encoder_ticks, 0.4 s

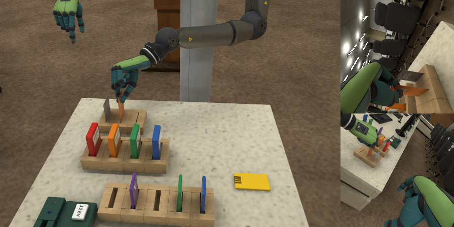R joints 42 101 -79 135 31 -31 63, 347 -367 190, 1 4 -100, 99 13 2, 51, tips 15 2 124, 15 92 125, 6 44 74, -10 40 66, -21 39 59. L joints 23 0 -50 82 2 -34 -22, 562 -147 98, 65 -4 -76, -28 91 -30, 0, tips 15 -41 123, 17 -50 125, 6 -45 63, -10 -43 56, -22 -42 51. Camera 1225 152 581, -78 -18 -60, -21 98 -1
2529,3200,1147,3585,2398,1700,2759,51,15,2,124,15,92,125,6,44,74,-10,40,66,-21,39,59,2313,2052,1476,2981,2073,1665,1795,0,15,-41,123,17,-50,125,6,-45,63,-10,-43,56,-22,-42,51

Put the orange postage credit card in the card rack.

2529,3200,1147,3585,2398,1700,2759,52,14,1,124,15,92,125,6,44,74,-10,40,66,-22,39,59,2307,2049,1476,2955,2066,1693,1796,0,24,-66,111,22,-23,111,6,-44,64,-10,-42,56,-21,-41,51
